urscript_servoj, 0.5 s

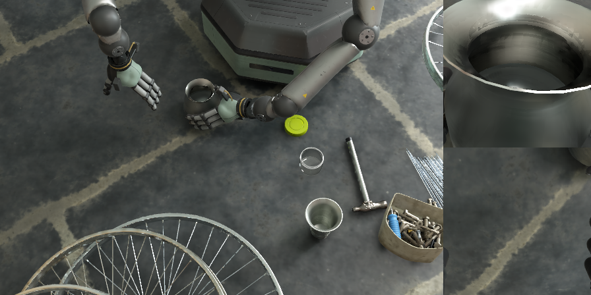R joints 86 55 -102 94 -75 -3 38, 520 -354 226, 0 0 -100, 0 100 0, 126, tips 0 -75 145, 23 74 147, 0 74 147, -23 74 147. L joints 32 6 -67 52 -45 17 94, 400 -189 52, -16 -89 -42, -98 17 0, 120, tips 0 71 145, 23 -66 147, 0 -66 147, -23 -66 147. Torso joints 119. Camera 1377 206 1587, -47 -17 -86, -25 97 -6
servoj([1.4998, 0.9650, -1.7724, 1.6362, -1.3124, -0.0584, 0.6670]) # right
rq_move(0) # right
set_thumb([0.000, -0.075, 0.145]) # right
set_index([0.023, 0.074, 0.147]) # right
set_middle([0.000, 0.074, 0.147]) # right
set_ring([-0.023, 0.074, 0.147]) # right
servoj([0.5608, 0.1003, -1.1773, 0.9045, -0.7938, 0.3004, 1.6411]) # left
rq_move(12) # left
set_thumb([0.000, 0.071, 0.145]) # left
set_index([0.023, -0.066, 0.147]) # left
set_middle([0.000, -0.066, 0.147]) # left
set_ring([-0.023, -0.066, 0.147]) # left
set_torso([0.119])

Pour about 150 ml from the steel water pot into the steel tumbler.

servoj([0.5591, 0.1022, -1.1765, 0.9084, -0.7939, 0.2983, 1.6415]) # left
rq_move(58) # left
set_thumb([0.000, 0.039, 0.149]) # left
set_index([0.023, -0.041, 0.148]) # left
set_middle([0.000, -0.049, 0.149]) # left
set_ring([-0.023, -0.043, 0.148]) # left
